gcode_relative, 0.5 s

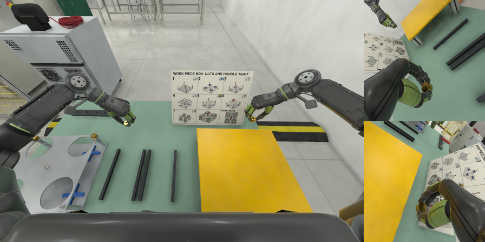R 470 -347 143, -7 1 -100, 18 98 0, 16, tips 15 31 124, 24 62 125, 6 62 125, -10 43 56, -22 42 51. L 443 255 146, 1 -1 -100, 11 99 0, 17, tips 15 -31 124, 24 -61 125, 6 -63 125, -10 -43 56, -22 -42 51. Base. Head 0 52. Camera 103 -5 592, 62 0 -79, 0 -100 0

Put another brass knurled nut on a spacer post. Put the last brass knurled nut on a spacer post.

T1 G91 G1 X-0.9 Y0.7 Z0.7 A0.0 B0.0 C0.0 S0.7
T2 G91 G1 X-0.8 Y0.7 Z0.2 A-0.1 B-0.1 C0.0 S1.6
T2 M100 (thumb) 0.0 -1.9 -0.6
T2 M100 (index) 0.3 1.2 0.1
T2 M100 (middle) 0.1 1.4 0.1
M100 (base) -97.0 77.6 6.1
